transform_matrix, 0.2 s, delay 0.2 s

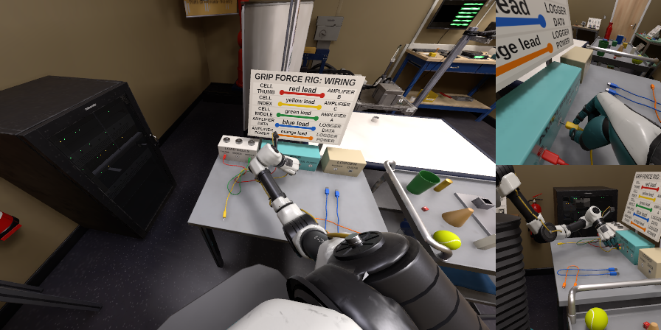R 465 -511 49, 37 -31 -88, -64 -77 0, 2, tips 16 34 124, 17 56 126, 6 45 63, -11 43 56, -22 42 51. Base. Camera 68 -45 650, 61 -35 -71, -50 -87 0
matrix: 0.676 -0.636 0.373 0.465 -0.556 -0.772 -0.308 -0.511 0.484 0.001 -0.875 0.049; gripper: 0.002; thumb: 0.016 0.034 0.124; index: 0.017 0.056 0.126; middle: 0.006 0.045 0.063; ring: -0.011 0.043 0.056; little: -0.022 0.042 0.051
base: 0.000 0.000 0.000

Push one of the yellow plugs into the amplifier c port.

matrix: 0.671 -0.643 0.369 0.471 -0.562 -0.766 -0.311 -0.515 0.483 0.001 -0.876 0.050; gripper: 0.000; thumb: 0.017 0.044 0.121; index: 0.018 0.045 0.122
